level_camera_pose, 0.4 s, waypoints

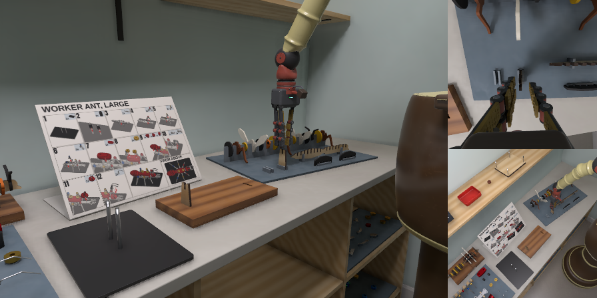R 211 226 1114, 0 100 -1, 85 0 53, 26. Base. Camera 338, 0 23 97, 100 0 0
R553557528500600499585500553026 B500500500

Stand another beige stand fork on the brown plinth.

R552558528500600500585500552029
